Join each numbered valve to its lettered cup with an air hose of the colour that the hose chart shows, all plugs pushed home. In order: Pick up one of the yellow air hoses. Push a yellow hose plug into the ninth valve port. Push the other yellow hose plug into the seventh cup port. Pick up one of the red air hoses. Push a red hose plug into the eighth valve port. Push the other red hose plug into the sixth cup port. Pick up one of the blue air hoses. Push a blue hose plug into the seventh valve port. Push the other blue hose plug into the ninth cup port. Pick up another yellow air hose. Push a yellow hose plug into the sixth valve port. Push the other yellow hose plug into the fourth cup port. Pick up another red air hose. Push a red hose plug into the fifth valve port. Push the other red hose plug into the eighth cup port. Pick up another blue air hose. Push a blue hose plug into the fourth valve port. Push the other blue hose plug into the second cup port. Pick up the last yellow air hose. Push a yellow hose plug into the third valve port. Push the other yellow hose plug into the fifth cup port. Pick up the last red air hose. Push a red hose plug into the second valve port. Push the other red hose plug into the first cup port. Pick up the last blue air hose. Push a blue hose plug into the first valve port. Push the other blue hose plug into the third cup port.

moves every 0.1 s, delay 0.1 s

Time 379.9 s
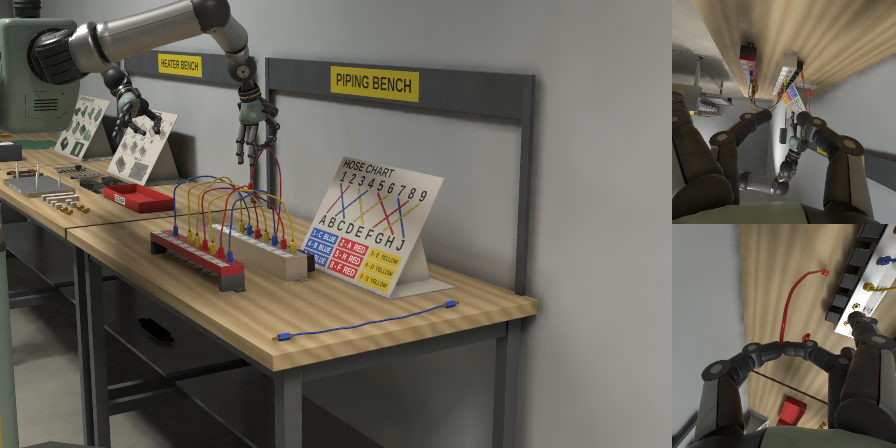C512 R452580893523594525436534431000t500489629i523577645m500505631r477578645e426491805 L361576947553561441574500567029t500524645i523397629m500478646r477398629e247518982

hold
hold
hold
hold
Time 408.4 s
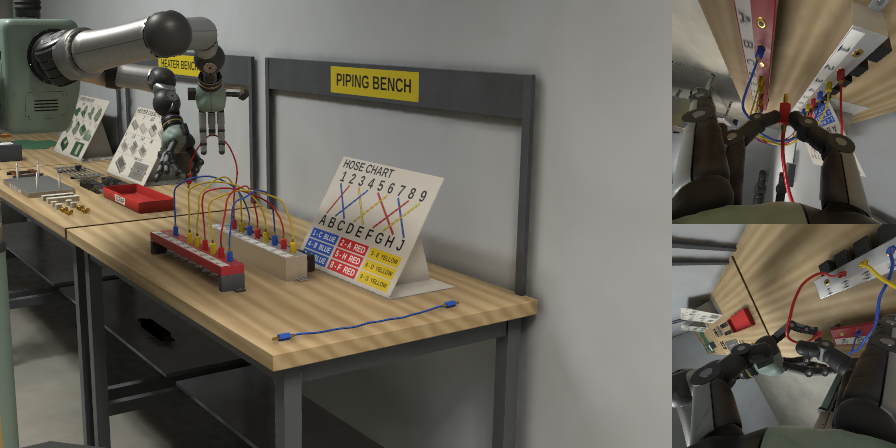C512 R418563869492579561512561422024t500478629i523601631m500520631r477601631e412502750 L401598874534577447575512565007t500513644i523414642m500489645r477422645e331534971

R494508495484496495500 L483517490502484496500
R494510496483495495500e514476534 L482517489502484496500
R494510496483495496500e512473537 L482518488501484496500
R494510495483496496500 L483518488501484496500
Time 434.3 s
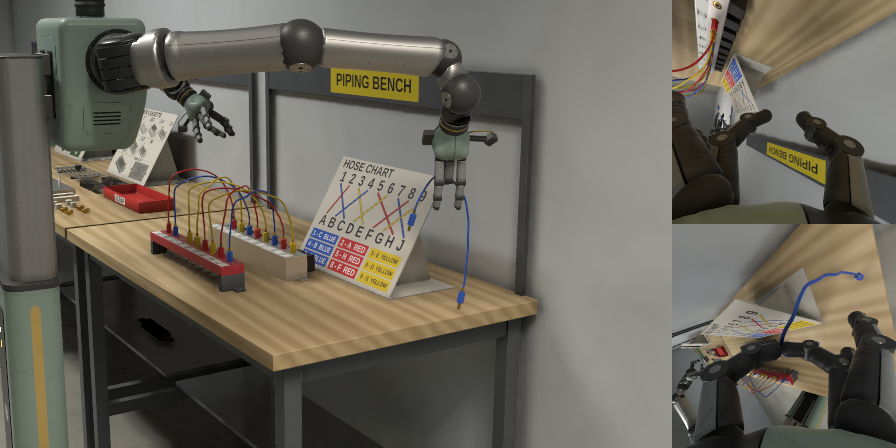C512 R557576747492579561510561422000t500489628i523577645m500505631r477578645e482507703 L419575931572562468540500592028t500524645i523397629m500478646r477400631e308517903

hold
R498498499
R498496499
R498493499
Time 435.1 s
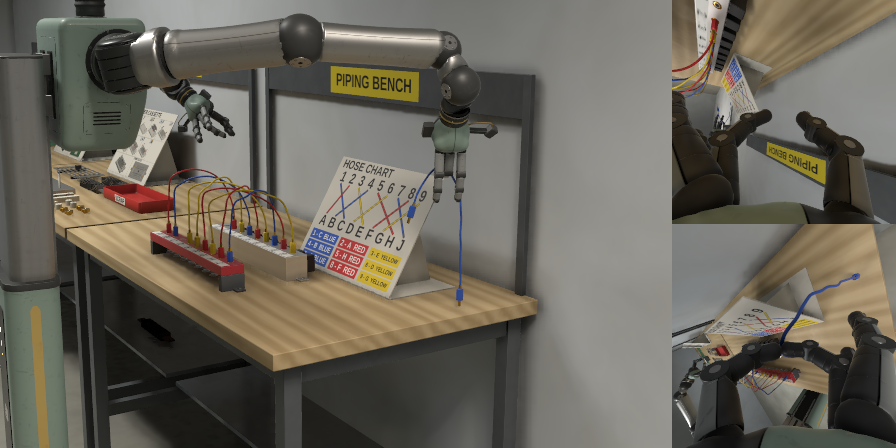C512 R556571747492579561510561422000t500489628i523577645m500505631r477578645e482505702 L419575931572562468540500592028t500524645i523397629m500478646r477400631e308517903

R490477504e495485489
R487473505
R485468506
R482466508
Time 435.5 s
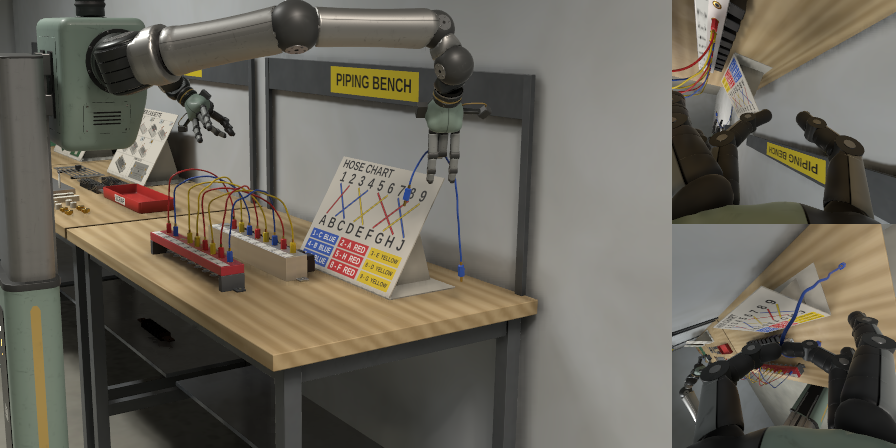C512 R552560749493579561510561422000t500489628i523577645m500505631r477578645e480498697 L419575931572562468540500592028t500524645i523397629m500478646r477400631e308517903

R479463511e489481483
R475461512
R472460514
R470459516
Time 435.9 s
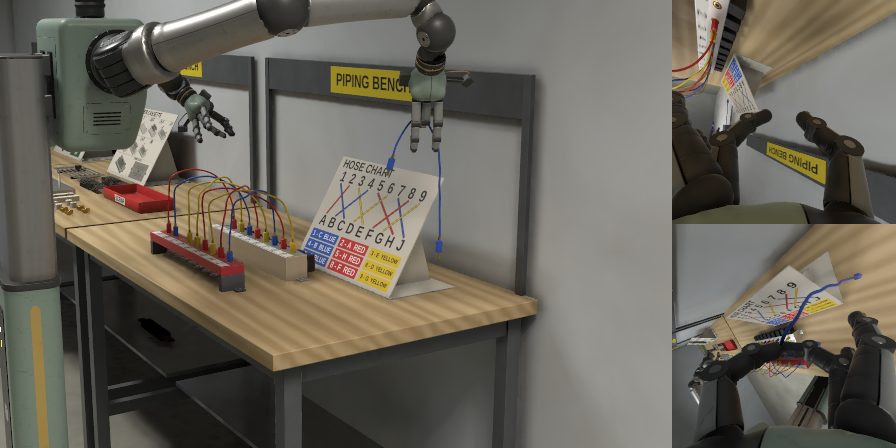C512 R543544755493579561510561422000t500489628i523577645m500505631r477578645e475490688 L419575931572562468540500592028t500524645i523397629m500478646r477400631e308517903

R468459517e488483488
R468461519501499500500e488484489
R467464521
R467469523
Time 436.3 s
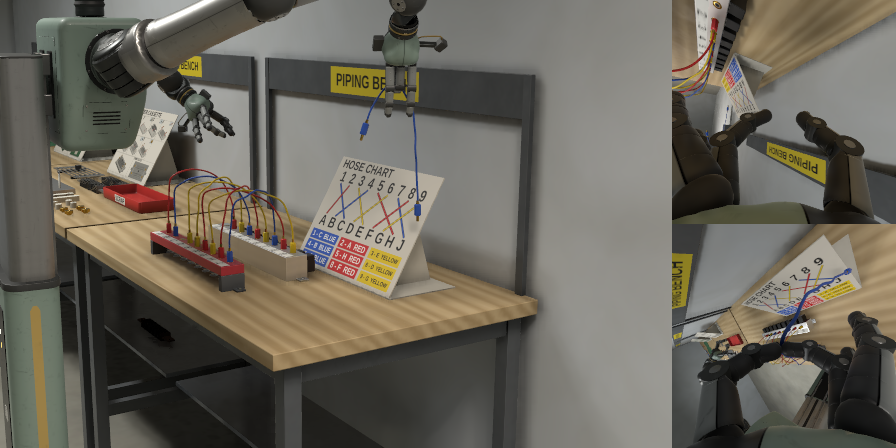C512 R529527763493579561510562422000t500489628i523577645m500505631r477578645e469484681 L419575931572561468540500592028t500524645i523397629m500478646r477400631e308517903

R467473525
R467478528501500501500
R467482530
R467486532
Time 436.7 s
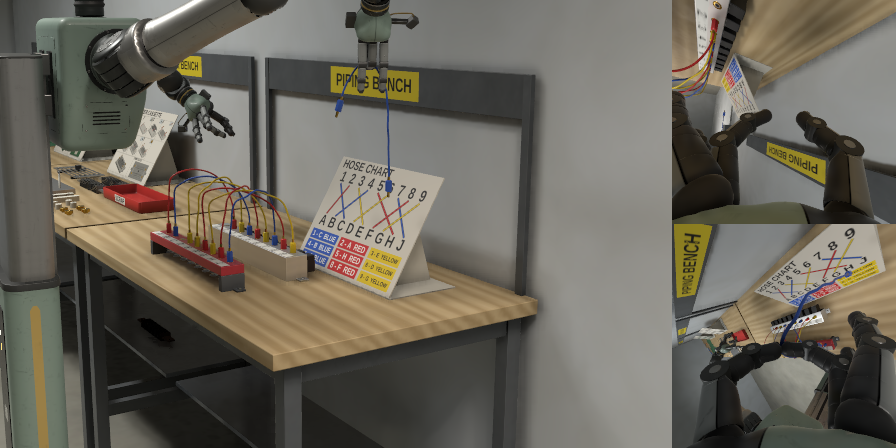C512 R515517775492579561510562422000t500489628i523577645m500505631r477578645e467481680 L419575931572562468540500592028t500524645i523397629m500478646r477400631e308517903

R466490535501500500500
R467496537
R467500540
R467503542502500500500
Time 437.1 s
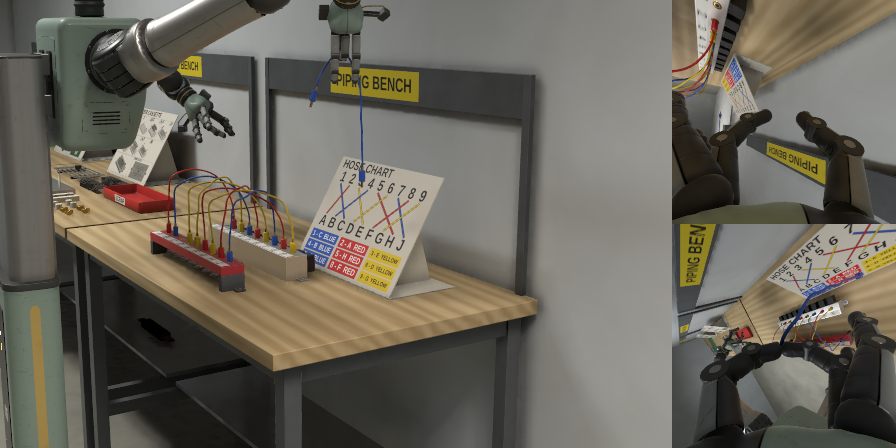C512 R499514793493578562510562422000t500489628i523577645m500505631r477578645e469480685 L419575931572562468540500592028t500524645i523397629m500478646r477400631e308517903

R467505542
R466506542
R466506542
R467506543502499500500
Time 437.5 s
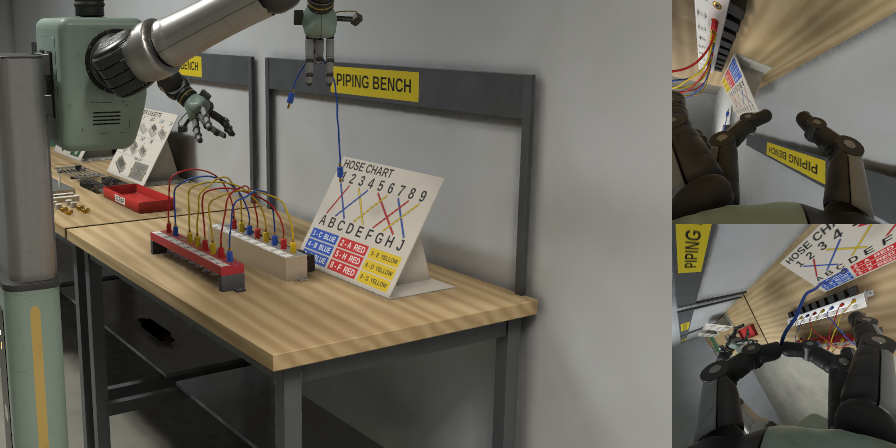C512 R487516811493578562510563423000t500489628i523577645m500505631r477578645e472480693 L419575931572562468540500592028t500524645i523397629m500478646r477400631e308517903

R467506543e506496534
R467506542e503493536
R466506542501500501500
R466506542
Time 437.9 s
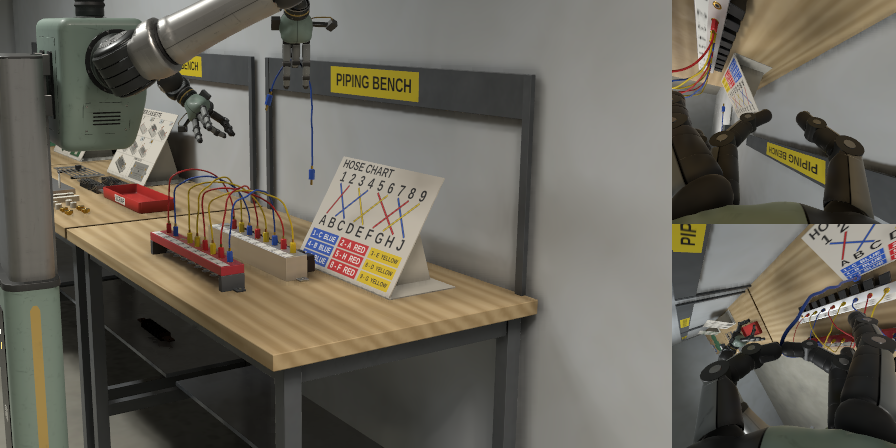C512 R472520830492577563510564424000t500489628i523577645m500505631r477578645e475478707 L419575931572562468540500592028t500524645i523397629m500478646r477400631e308517903

R467506542501500500500
R467506542
R467506542502500500500
R467506542
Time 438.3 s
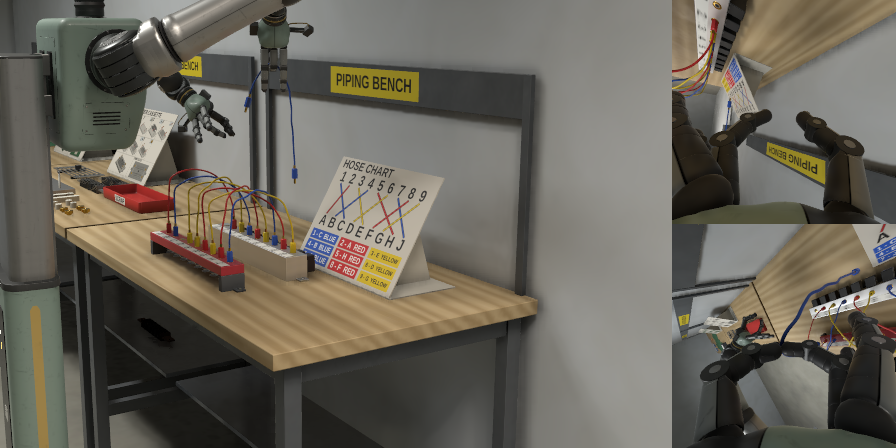C512 R456523852492576564510565424000t500489628i523577645m500505631r477578645e473476731 L419575931572562468540500592028t500524645i523397629m500478646r477400631e308517903

R467506542e486496547
R467506541
R467507539
R466509535502500500500
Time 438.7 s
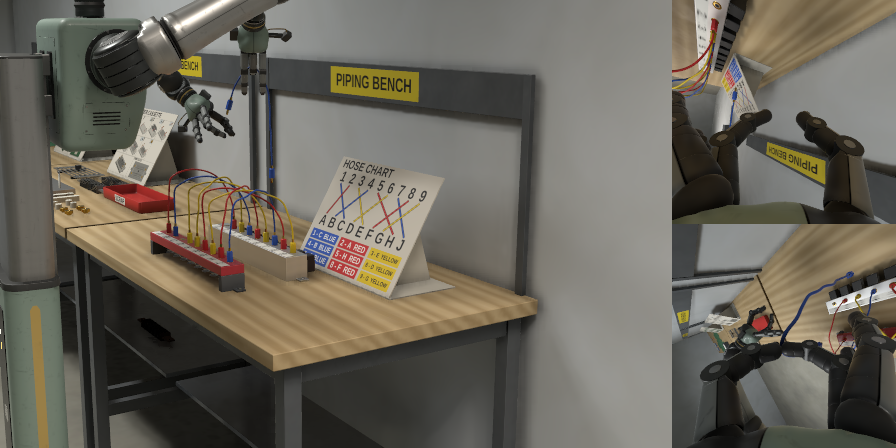C512 R444526869492576564510565424000t500489628i523577645m500505631r477578645e469475746 L419575931572562468540500592028t500524645i523397629m500478646r477400631e308517903

R466512530
R467515524
R468518519501501500500
R470520514
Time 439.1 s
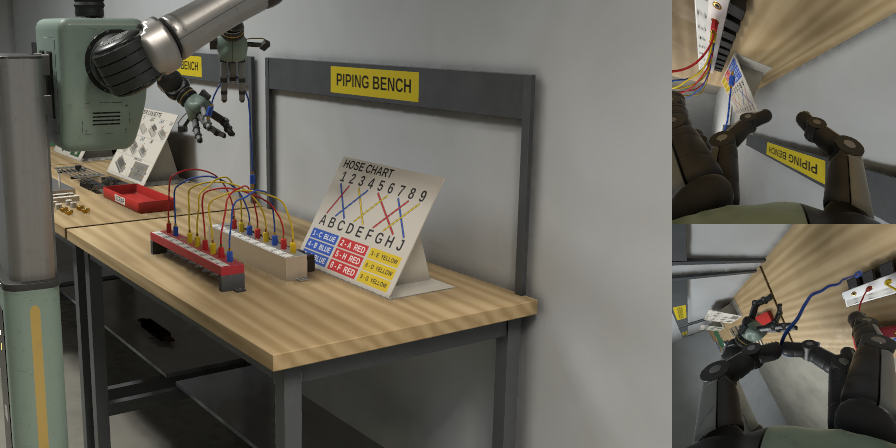C512 R429532882491575565510566425000t500489628i523577645m500505631r477578645e461477762 L419575931572562468540500592028t500524645i523397629m500478646r477400631e308517903

R471522510501500500500
R474523505
R478524501501500500500
R482524497
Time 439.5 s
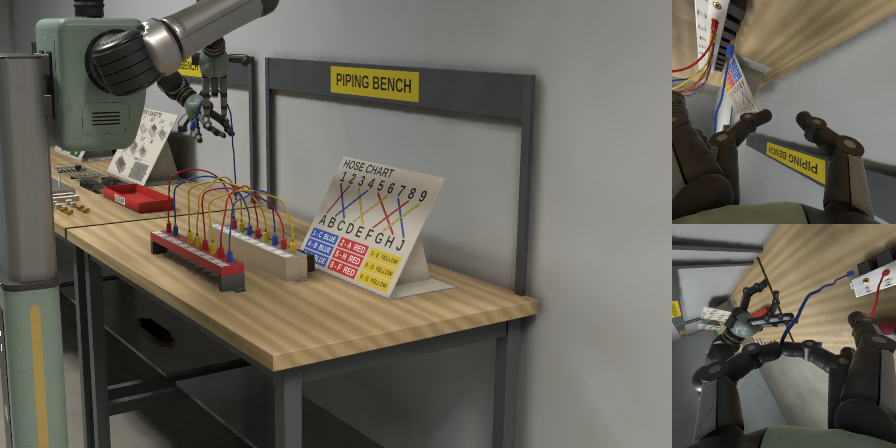C512 R417544887492575566509567426000t500489628i523577645m500505631r477578645e457483772 L419575931572561468540500592028t500524645i523397629m500478646r477400631e308517903

R484524494
R487521493
R490518494
R494514496
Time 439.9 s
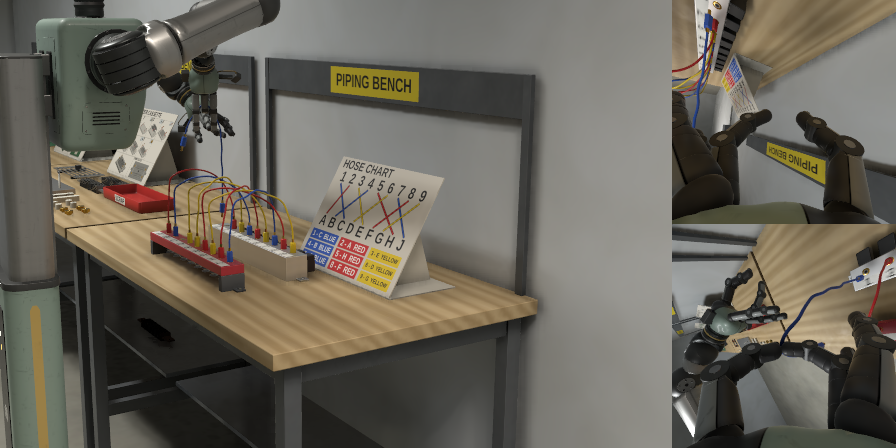C512 R411554885492574566509567426000t500489628i523577645m500505631r477578645e457487775 L419575931572562468540500592028t500524645i523397629m500478646r477400631e308517903

R496511497
R498508497
R499505497
R500503498
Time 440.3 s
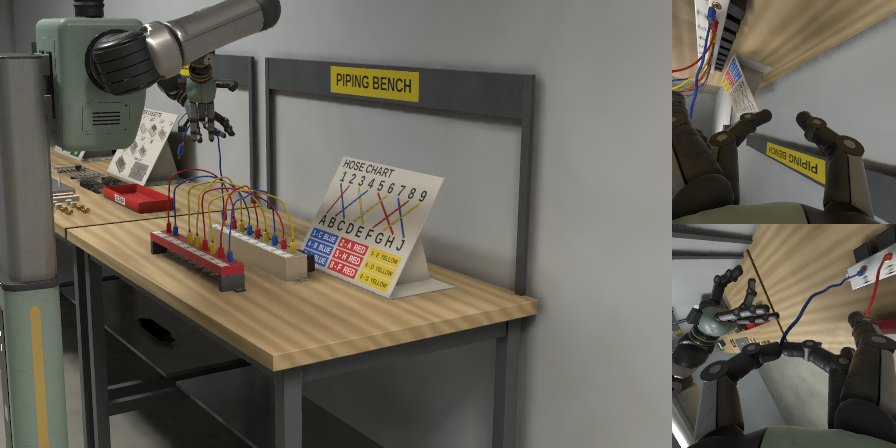C512 R410558885492575566509567426000t500489628i523577645m500505631r477578645e457489776 L419575931572561468540500592028t500524645i523397629m500478646r477400631e308517903

R500502498
hold
hold
hold
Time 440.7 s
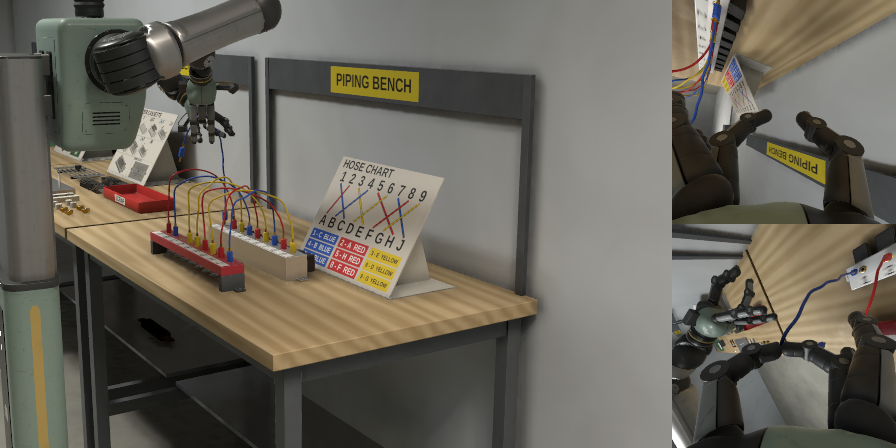C512 R410559885492574566509567426000t500489628i523577645m500505631r477578645e457490776 L419575931572561468540500592028t500524645i523397629m500478646r477400631e308517903

hold
hold
R500498497
hold
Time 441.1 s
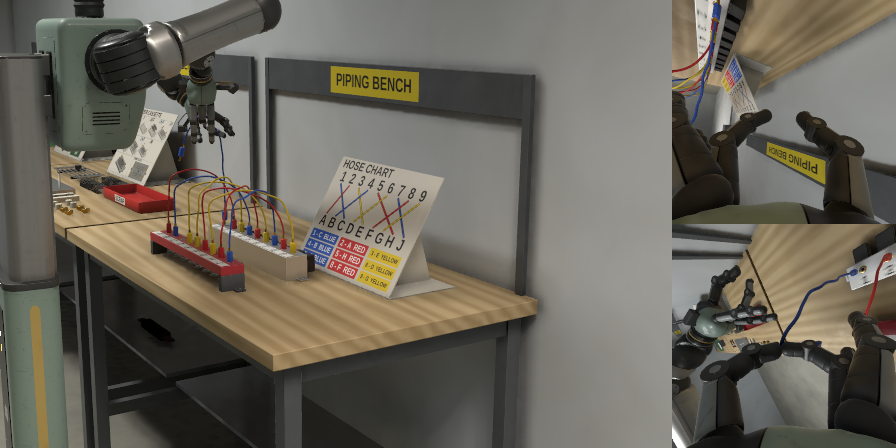C512 R410559885492575566509567426000t500489628i523577645m500505631r477578645e458490776 L419575931572561468540500592028t500524645i523397629m500478646r477400631e308517903

hold
hold
hold
R500499498
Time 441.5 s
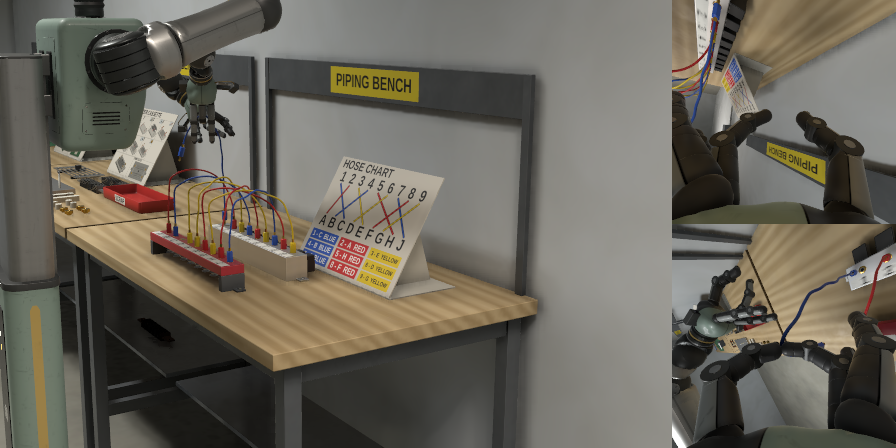C512 R410559885492574566509567426000t500489628i523577645m500505631r477578645e458490775 L419575931572561468540500592028t500524645i523397629m500478646r477400631e308517903

R501499497 B499501501
R503499496 B499503501
R504499495 B498504502
R505499494500501500500e502497496 B498504503
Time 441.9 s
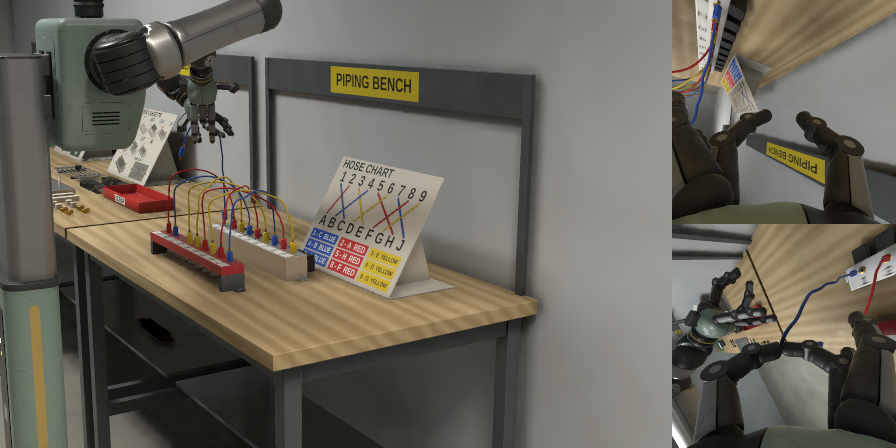C512 R411559884492574566509567426000t500489628i523577645m500505631r477578645e458490775 L418575931572562469540500592028t500524645i523397629m500478646r477400631e307517903

R506499493 B497505503
R508499492 B497507503
R510499491500501500500 B497508504
R511499491 B496508505
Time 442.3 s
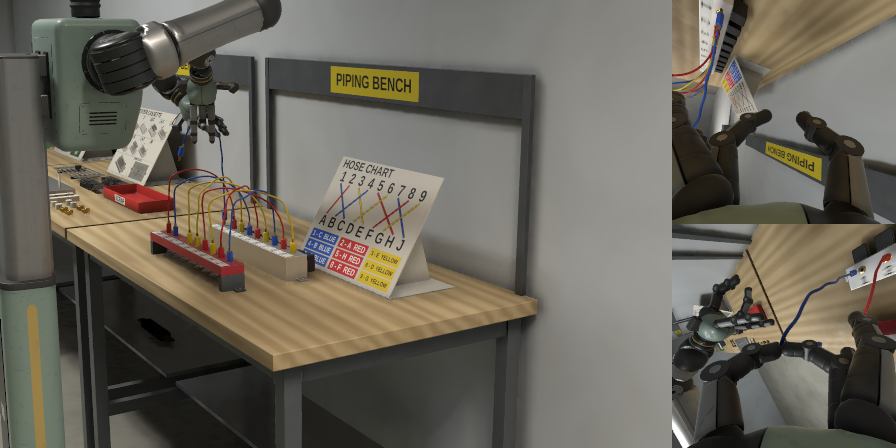C512 R411559884492574566509567426000t500489628i523577645m500505631r477578645e457489775 L414575934573562469539500592028t500524645i523397629m500478646r477400631e304517905

R512500491500501500500 B495509505
R513500489 B495510506
R513499488500501500500 B495511506
R515499488500502500500 B495511507
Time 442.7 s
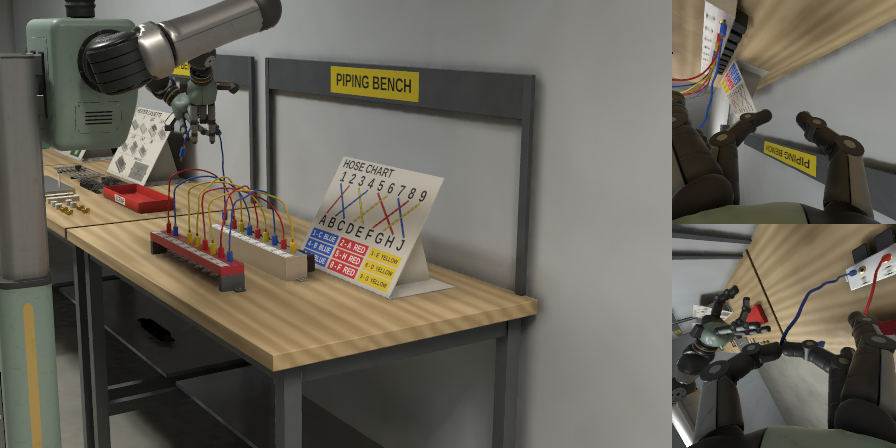C512 R411559884491574566509567426000t500489628i523577645m500505631r477578645e458489775 L408575938573561471538500593028t500524645i523397629m500478646r477400631e298517906

R516499487 B494512507
R517499486500501500500 B494513507
R517499486500502500500 B494513507
R517499486 B494513508
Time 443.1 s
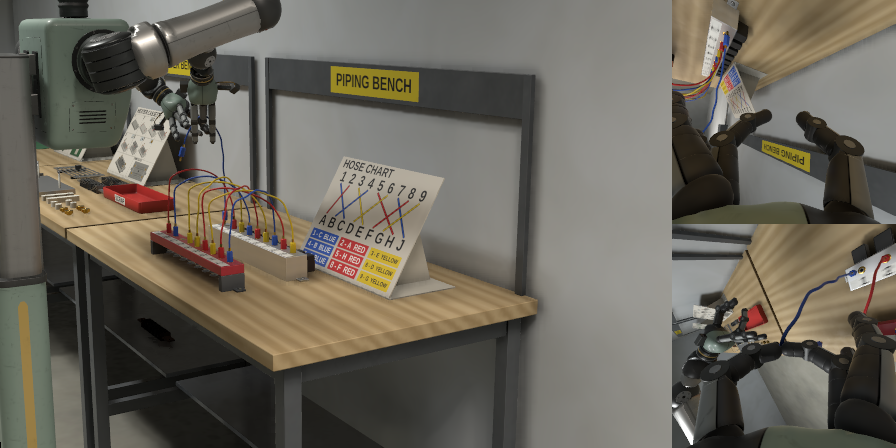C512 R411559884491574566509567426000t500489628i523577645m500505631r477578645e457489775 L400575942574561472536500593028t500524645i523397629m500478646r477400631e291517909

R518499485500502500500 B493514509
R519499485 B493515509
R519499485500502499500 B493515508
R519499484 B492515508
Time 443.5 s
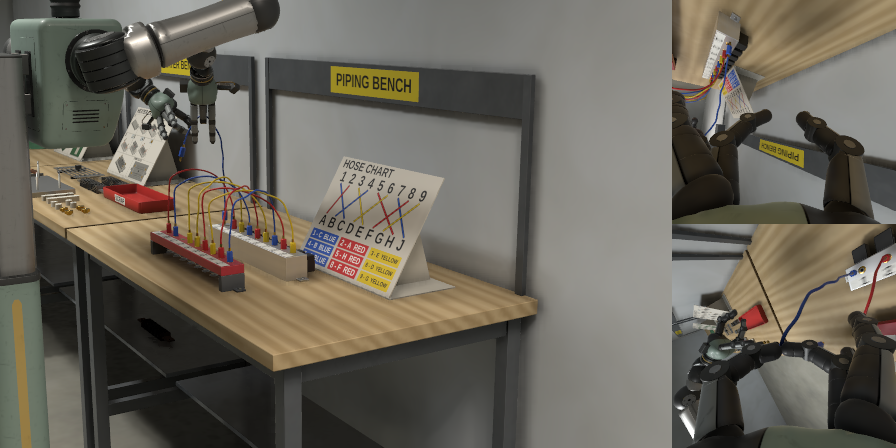C512 R411559884492574566509567426000t500489628i523577645m500505631r477578645e456490774 L388575948575561474533500594028t500524645i523397629m500478646r477400631e280517912

R521499484500502500500e509499482 B492515509
R520499484e509499481 B493515509
R520499484500502500500 B493516509
R520499485500502500500 B492516509
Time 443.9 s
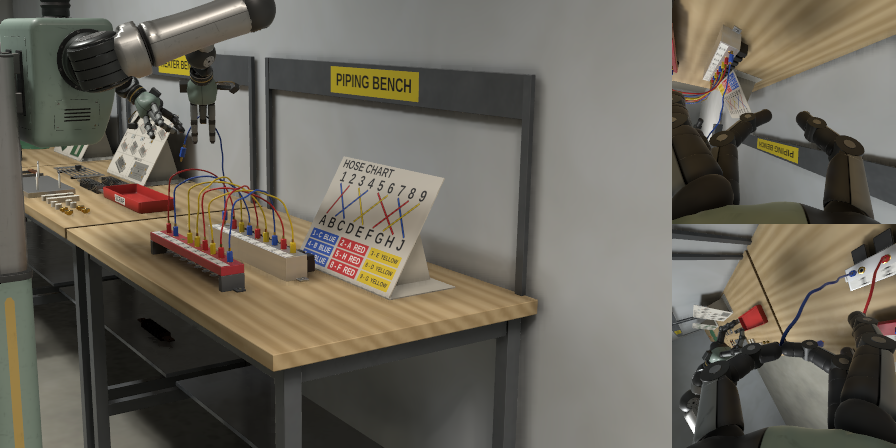C512 R411559884492574566509567426000t500489628i523577645m500505631r477578645e455489773 L379575953575561476531500595028t500524645i523397629m500478646r477400631e272517914

R521499485500502500500 B492515509
R519499484 B493515509
R519499484500502500500 B493515508
R520499485 B493514508
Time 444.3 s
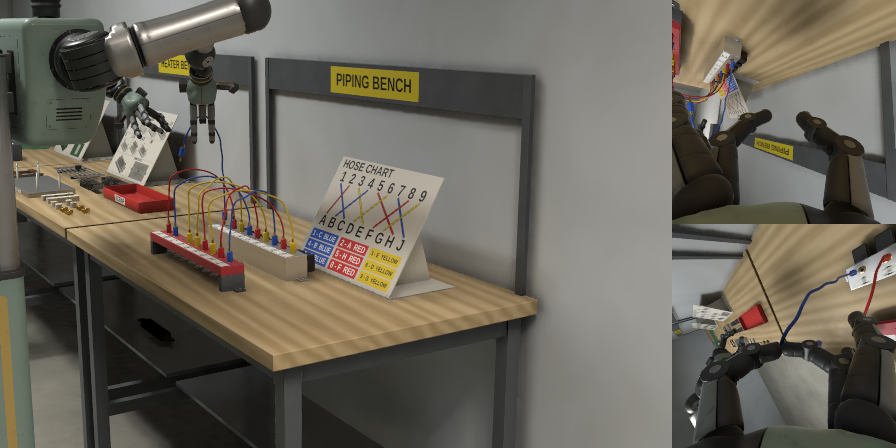C512 R410558884492574566509567426000t500489628i523577645m500505631r477578645e452490771 L367575958576561478528500596028t500524645i523397629m500478646r477400631e262517916

R518500486500501500500 B493513508
R518500485500502500500 B494514508
R517499486 B494513507
R516499488500501500500 B494512507
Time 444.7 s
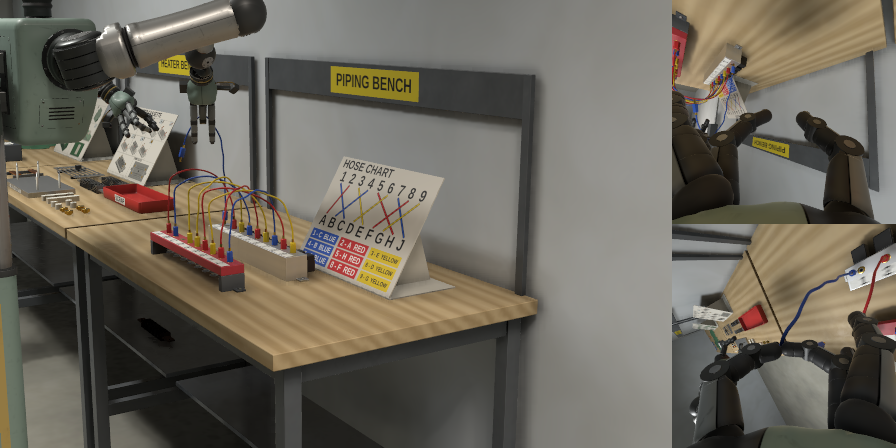C512 R411559884492574566509567426000t500489628i523577645m500505631r477578645e450492770 L358575962576561480526500597028t500524645i523397629m500478646r477400631e253517918

R515499488500501500500e503499486 B494512507
R515499487500502500500 B495512507
R513499489 B495510506
R512500490500501500500 B495509505
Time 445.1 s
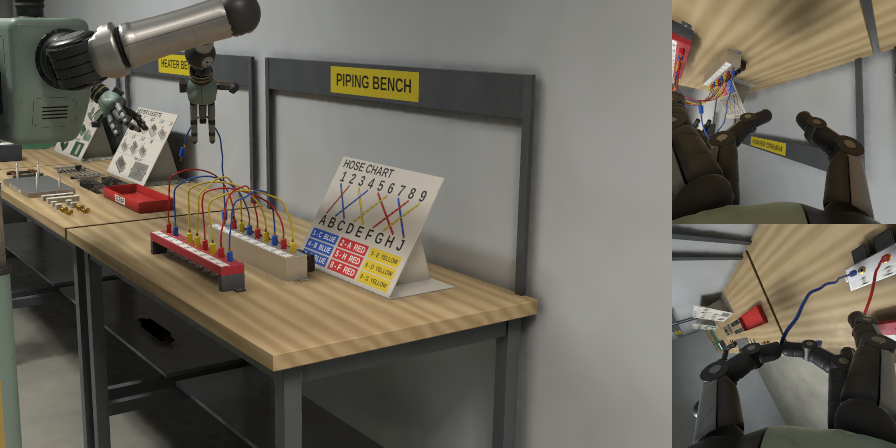C512 R410559884492574566509567426000t500489628i523577645m500504631r477578645e447492769 L349575966577561481524500597028t500524645i523397629m500478646r477400631e245517919

R512499490 B496509505
R511499490500501500500 B497508505
R509499493 B497507504
R508499494 B497506503
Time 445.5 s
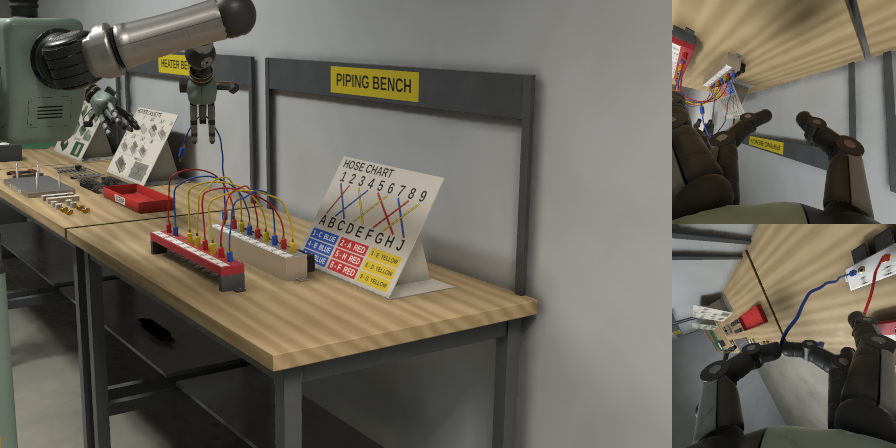C512 R410559884492574566509567426000t500489628i523577645m500504631r477578645e444493767 L343575968577561483522500597028t500524645i523397629m500478646r477400631e239517920

R506499494 B497505503
R505499494501501500500 B498504502
R503499495 B499503502
R503499496
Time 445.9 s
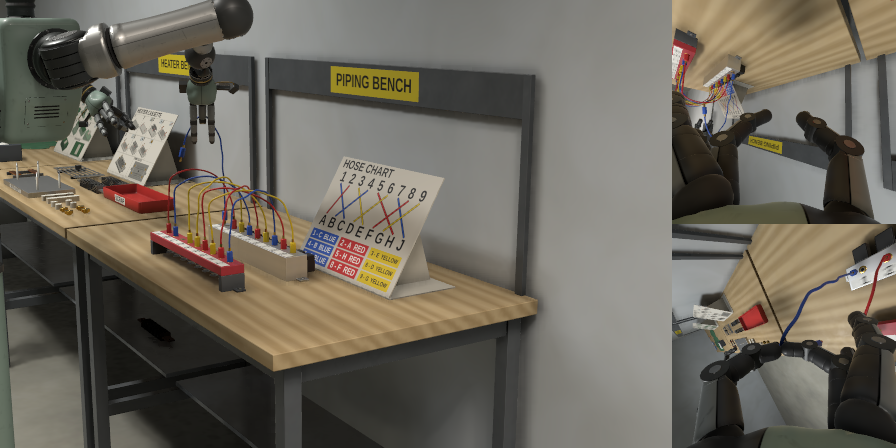C512 R410559885492574567509567426000t500489628i523577645m500504631r477578645e443493767 L339575969577561483522500598028t500524645i523397629m500478646r477400631e236517921

hold
hold
hold
Rt500504498
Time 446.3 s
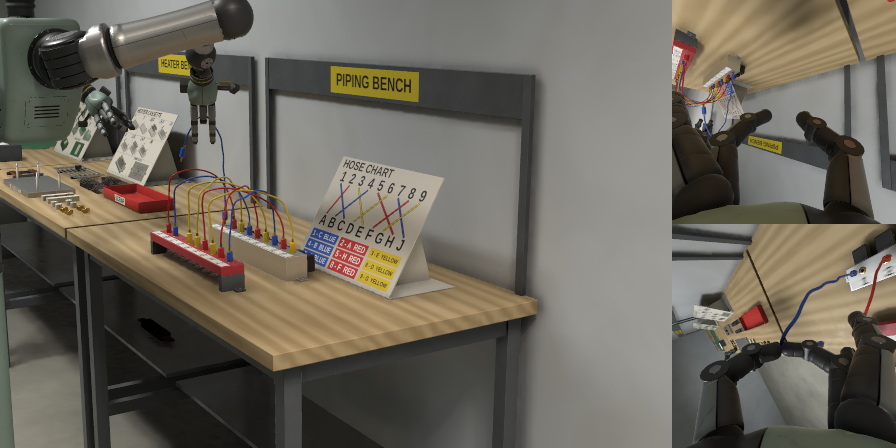C512 R411559885492574567509567427000t500489628i523577645m500504631r477578645e443494766 L339575970577562483521500598028t500524645i523397629m500478646r477400631e236517921

hold
hold
hold
hold
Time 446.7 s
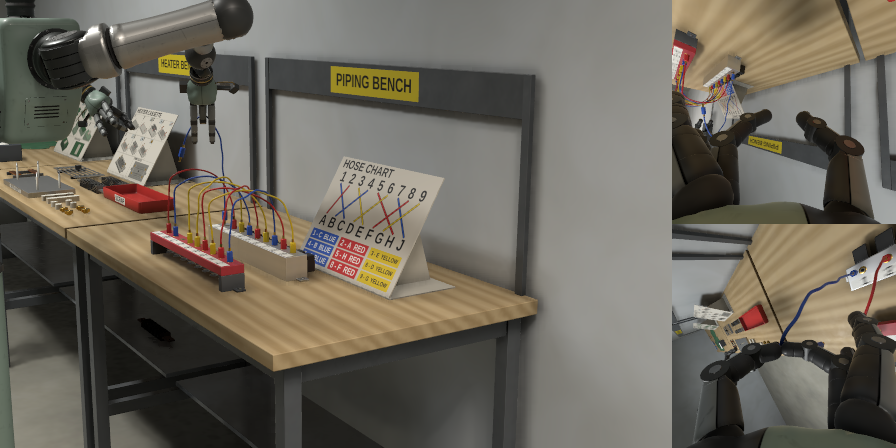C512 R411559885492574567509567427000t500489628i523577645m500504631r477578645e443494766 L339575970577561483521500598028t500524645i523397629m500478646r477400631e235517921

hold
hold
hold
hold
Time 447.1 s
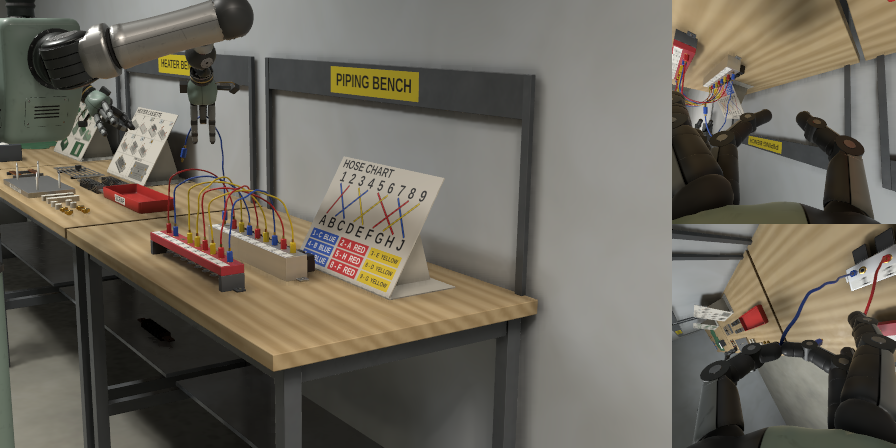C512 R411559885492574567509567427000t500489628i523577645m500504631r477578645e443494766 L339575970577562483521500598028t500524645i523397629m500478646r477400631e236517921

hold
hold
hold
hold
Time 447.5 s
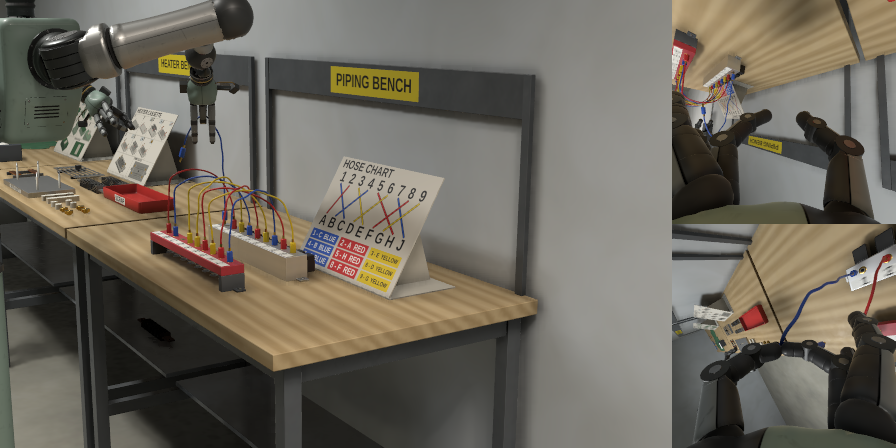C512 R411559885492574567509567427000t500489628i523577645m500504631r477578645e443494766 L339575970577561483521500598028t500524645i523397629m500478646r477400631e236517921

hold
hold
hold
hold
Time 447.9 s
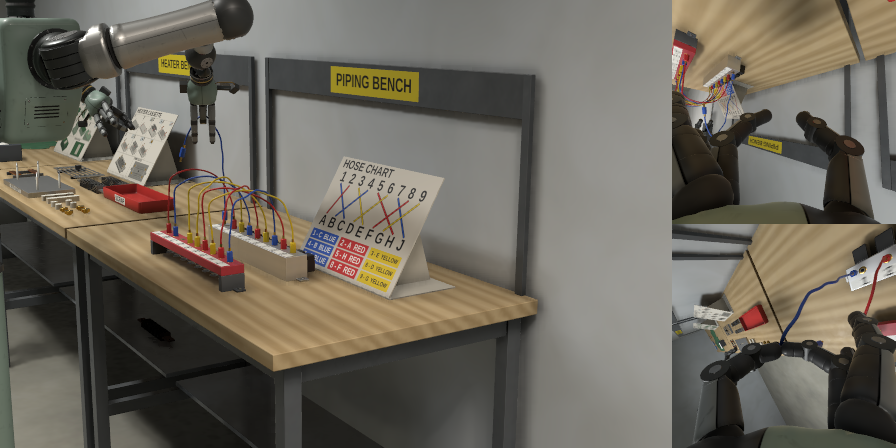C512 R411559885492574567509567427000t500489628i523577645m500504631r477578645e443494766 L339575970577561483521500598028t500524645i523397629m500478646r477400631e236517921

hold
L504501495500501500500
L509503490501503501500
L516507483501506501500
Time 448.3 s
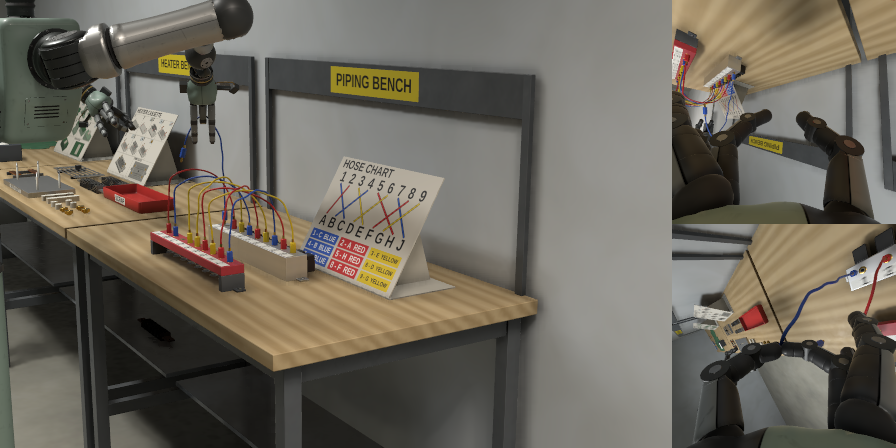C512 R411559885492574567509567427000t500489628i523577645m500504631r477578645e443494766 L340576969577562482523500597028t500524645i523397629m500478646r477400631e236517921

L523511476501508501500
L530515470502510502500
L534516468502511502500
L536516466502512502500
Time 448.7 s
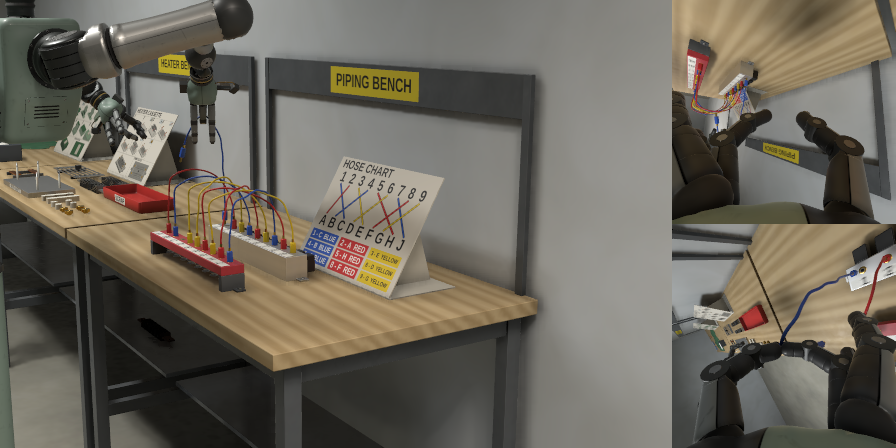C512 R411559885492574567509567427000t500489628i523577645m500504631r477578645e443494766 L351582958572564474535498594028t500524645i523397629m500478646r477400631e241518925

L536517465502512502500
L536517465502512502500
L535517466502512503500
L535517466502512503500e542505515
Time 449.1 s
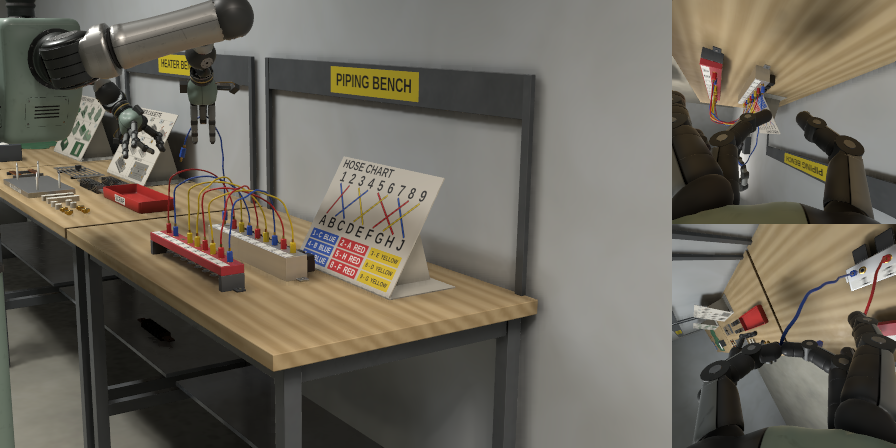C512 R411559885492574567509567427000t500489628i523577645m500504631r477578645e443494767 L367590944564567463552498585028t500524645i523397629m500478646r477400631e254521931

L535517466502512502500
L536517465502512502500
L535518465502511502500
L536517466502511502500
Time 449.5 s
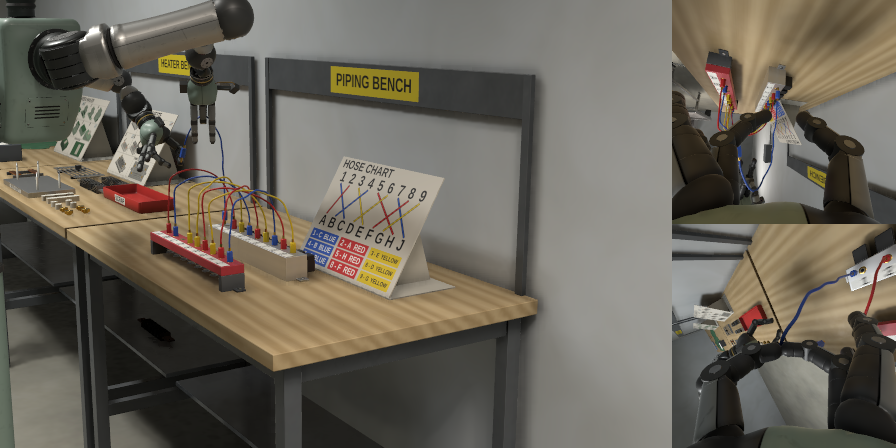C512 R411559885492574567509567427000t500489628i523577645m500504631r477578645e443494767 L383598929554570454567498574028t500524645i523397629m500478646r477400631e272524936

L535517465502512502500
L536517465502512502500
L536516465502512503500
L536516465502512503500
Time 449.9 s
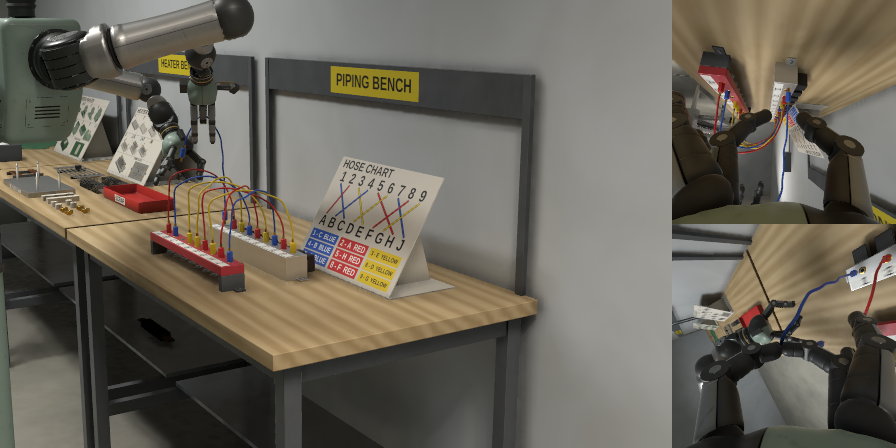C512 R411559885492574567509567427000t500489628i523577645m500504631r477578645e443493767 L398606915543573447579498561028t500524645i523397629m500478646r477400631e294527937

L535517466502511502500e559502486
L532515469502510501500e553502483
L527512473502509501500
L517509481502506501500
